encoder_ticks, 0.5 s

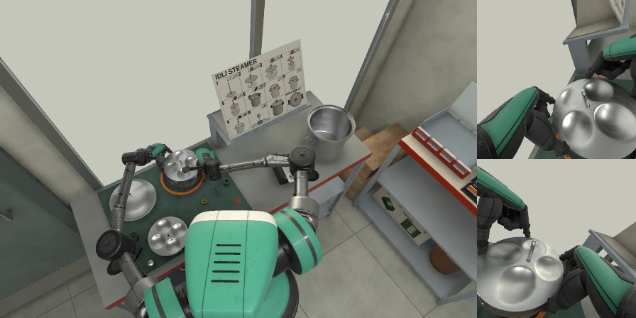R joints 91 46 -95 111 31 -70 104, 590 -120 97, 29 18 -94, 91 -37 21, 61, tips 15 -4 124, 14 101 125, 6 44 72, -10 40 65, -21 39 58. L joints 86 17 -74 54 91 -55 -8, 666 -9 110, -10 -21 -97, -74 67 -7, 62, tips 12 7 123, 14 -95 127, 7 -44 72, -10 -41 64, -21 -39 58. Torso joints 231. Base. Camera -116 91 1252, 46 -28 -84, -52 -86 0
3089,2576,970,3309,2401,1246,3228,61,15,-4,124,14,101,125,6,44,72,-10,40,65,-21,39,58,3030,2236,1211,2661,3087,1425,1952,62,12,7,123,14,-95,127,7,-44,72,-10,-41,64,-21,-39,58,231,0,0,2048

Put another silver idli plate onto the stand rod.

3094,2585,991,3279,2508,1276,3165,59,15,-3,125,15,98,126,6,44,72,-10,40,64,-21,40,59,3020,2227,1218,2641,3096,1423,1917,58,14,4,124,15,-98,126,7,-43,73,-10,-41,64,-21,-39,58,231,0,0,2048
